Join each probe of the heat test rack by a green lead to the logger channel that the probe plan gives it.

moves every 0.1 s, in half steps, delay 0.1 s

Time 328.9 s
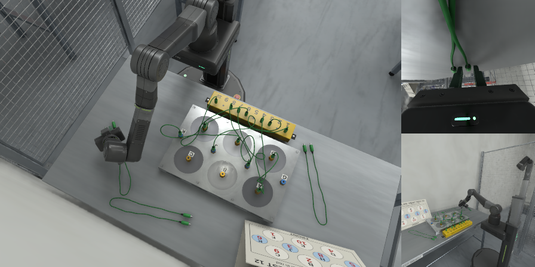C568 R395797376460564566414500448025e458699395

R501500502500500500475
hold
hold
hold
R500498500
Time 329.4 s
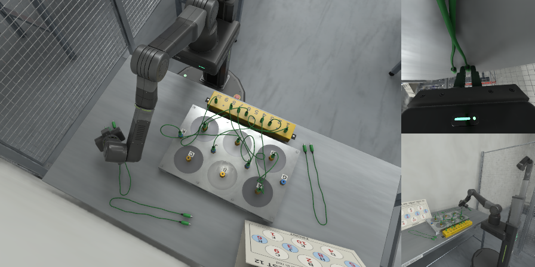C568 R395797376460564566414500448012e458700395

R502492499
R504486498
R505472496
R506462493
R507460490
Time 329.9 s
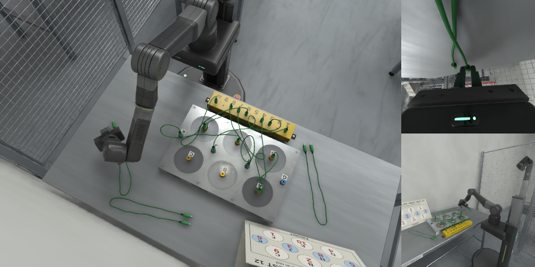C568 R396793375460564566414500448012e458698395

R507464492
R505478498
hold
hold
R512476497497498499500
